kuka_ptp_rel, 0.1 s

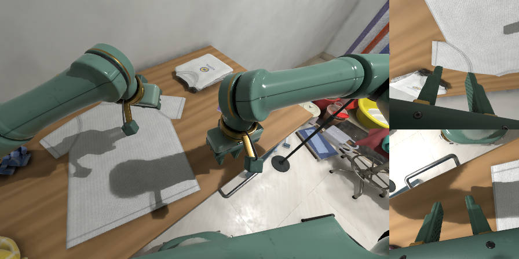R joints 93 39 -89 136 122 -112 121, 336 -129 896, -3 -1 -100, -23 97 -1, 35. L joints 78 28 -68 118 87 -115 97, 519 60 939, 48 -17 -86, 33 95 0, 36. Torso joints 257. Base. Head -10 55. Camera 172 -12 1281, 57 -10 -82, -17 -98 0

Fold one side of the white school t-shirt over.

R: PTP_REL {A1 0.04, A2 -2.75, A3 -0.80, A4 -1.52, A5 0.53, A6 0.38, A7 1.04}
L: PTP_REL {A1 0.30, A2 -2.97, A3 0.08, A4 -5.68, A5 -0.97, A6 1.26, A7 -3.17}
